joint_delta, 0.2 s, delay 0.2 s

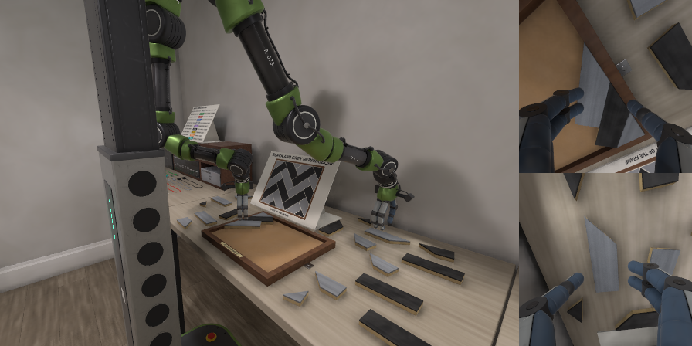R joints 18 22 53 17 -37 154, 619 -376 864, -1 0 -100, -100 3 1, 60, tips 0 -39 145, 12 39 146, -12 39 146. L joints -58 -12 93 -39 -96 -68, 281 35 862, 2 1 -100, 61 79 2, 59, tips 0 39 146, 12 -37 147, -12 -37 146. Torso joints 811. Base. Camera -252 -744 1235, 61 77 -21, 78 -62 -1

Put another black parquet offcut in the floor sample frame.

R500500500500500500499t500500500i500500500m500500500 L612476527541473545501t500500500i500500500m500500500 B500500500
